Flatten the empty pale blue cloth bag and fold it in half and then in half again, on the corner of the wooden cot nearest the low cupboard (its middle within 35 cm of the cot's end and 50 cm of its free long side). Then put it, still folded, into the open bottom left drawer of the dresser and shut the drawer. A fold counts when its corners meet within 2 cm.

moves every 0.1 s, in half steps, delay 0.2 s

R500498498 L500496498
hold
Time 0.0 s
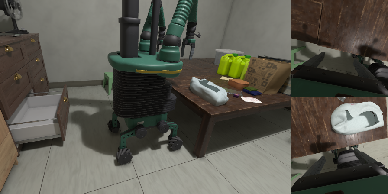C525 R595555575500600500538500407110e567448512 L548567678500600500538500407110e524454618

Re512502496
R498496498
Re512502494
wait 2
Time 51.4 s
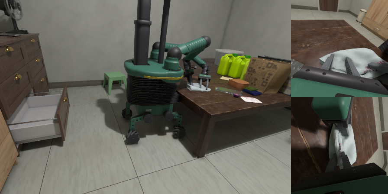C525 R623620589517582446524443421022e625516566 L650624577480561423403500526044e605546665

R495410492537500512478e496412380
R496426478537502512500e488424373
R497448470537506510500e483444371
R498478462537510510500e484466373
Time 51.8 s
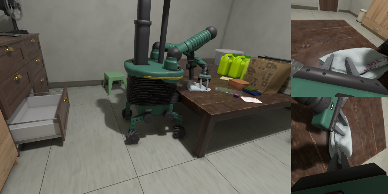C525 R622603589510595470528468409000e624498543 L650624577480561423403500526044e605546665

R496502454535512511500e484484375
R495514450535512511500e480496375
R495516452537514508500e472506372 L498504500
R495514452537514508500
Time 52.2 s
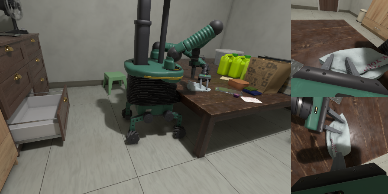C525 R621602580503600495522495403000e620493517 L650624577480561423403500525044e605546665

R496518454533512509500
R499546464523508506500
R499576474512506503500e517544472
R500592482504502502500e540552500
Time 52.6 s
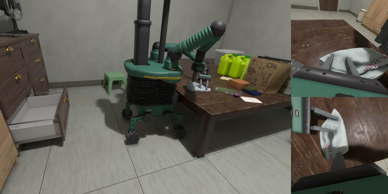C525 R620608571498598518513518403000e613497494 L650624577480561423403500525044e604546665

R501590486e545556512
R501564492
R500532496
R500512498
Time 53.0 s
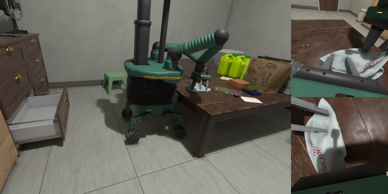C525 R620625568497598521513521403000e621508495 L650624577480561423403500525044e605546665

hold
hold
R499482494
R499458492
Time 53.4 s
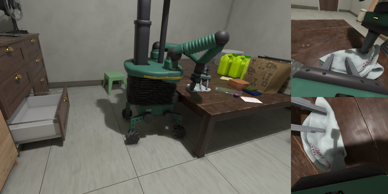C525 R620626568498598521512521403000e622508495 L650624577480561423403500525044e605546665

R499440492e460458484
R497440492e460464480
R497462494
hold
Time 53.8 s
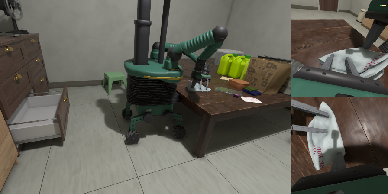C525 R620616567498598520512520403000e614500492 L650624577480561423403500525044e604546665

R500496500
hold
hold
hold
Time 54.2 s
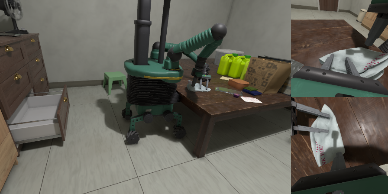C525 R620614566498598520512520403000e613499492 L650624577480561423403500525044e605546665

R492472525498500500500
R485450552494500501500
R482462568492500499500
R487494574492500499500e545498586
R490534565492500501500e557524591
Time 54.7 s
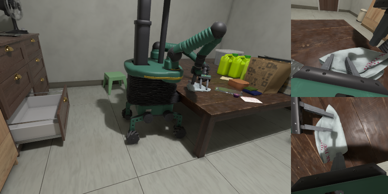C525 R618608573498598518512518402000e615495500 L650624577480561423403500525044e605546665

R493564551494500501500e557538589
R498576538e550548576
R501570528500500498500e540550556
R501550514
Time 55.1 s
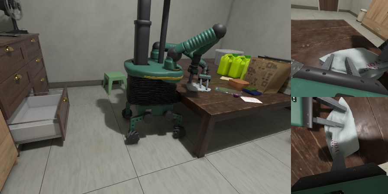C525 R617617586498599512512512402000e627502519 L650624577480561423403500525044e605546665

R500528504
R500512500
L500498500
L501460508
